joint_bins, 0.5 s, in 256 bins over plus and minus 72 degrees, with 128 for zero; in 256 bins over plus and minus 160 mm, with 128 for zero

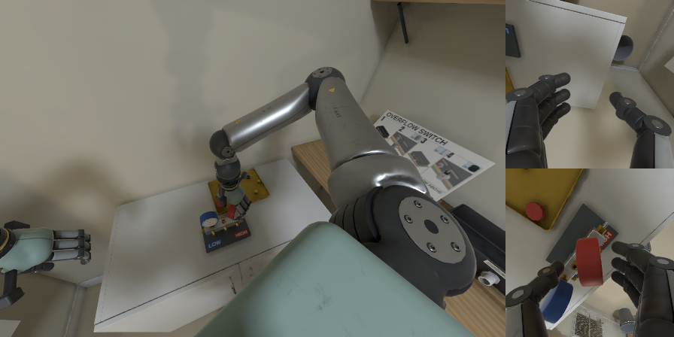R joints 104 45 -120 122 -68 -2 -40, 431 -218 176, 0 0 -100, -91 -41 0, 63, tips 0 -44 145, 23 37 146, 0 37 147, -23 37 147. L joints 119 47 -112 121 -75 7 62, 501 211 319, 19 -4 -98, 19 98 0, 52, tips 0 36 145, 23 -34 147, 0 -34 147, -23 -34 147. Torso joints 831. Base. Head -40 46. Camera 117 -52 759, 53 -45 -72, -64 -77 0

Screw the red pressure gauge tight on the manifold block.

128 128 128 128 128 128 128 108 128 131 128 128 127 128 128 126 128 128 126 128 128 128 128 128 128 128 128 106 128 128 128 128 128 128 128 128 128 128 128 128 128 128 128 128 128 128
